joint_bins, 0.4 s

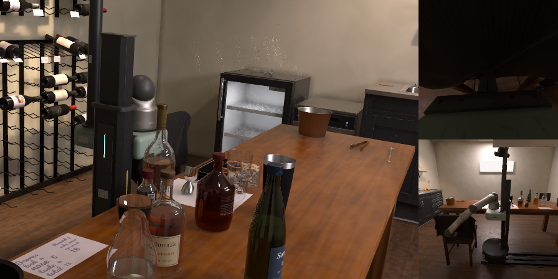R joints -58 98 -38 55 3 68 138, 527 215 550, 8 -79 -60, -99 -3 -10, 0. Torso joints 460. Base. Camera -1702 -1170 1331, 87 42 -24, 45 -89 8

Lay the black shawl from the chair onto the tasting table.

129 131 128 117 128 138 131 93 128 128 128 128
